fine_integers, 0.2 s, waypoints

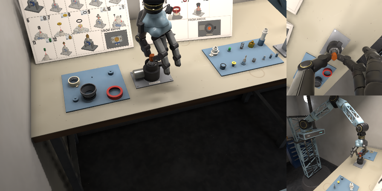R 796 146 113, 0 0 -100, -87 -50 0, 13, tips 0 -20 175, 30 95 177, 0 17 178, -30 94 176. Base. Camera 87 403 693, 66 -21 -73, -30 -95 0
79638,14629,11316,-27148,15777,-66,1344,0,-2001,17519,3034,9475,17650,0,1674,17791,-3035,9424,17600,0,0,0

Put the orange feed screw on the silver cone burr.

79568,14773,11297,-27115,15838,-66,0,0,-1551,17369,3034,9466,17657,0,824,17542,-3034,9427,17595,20,1,-3
